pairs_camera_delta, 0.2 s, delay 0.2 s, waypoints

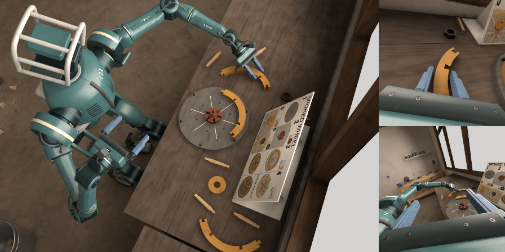R -191 10 1067, 60 -72 34, 80 54 -27, 110. L 316 -244 1483, 64 73 23, -70 68 -23, 40. Base. Camera 2081, -12 -43 -90

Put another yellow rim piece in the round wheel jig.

L: position x=+0 y=+0 z=+1 grip=-35 | base forward=+0 left=+0 turn_left=+0.0
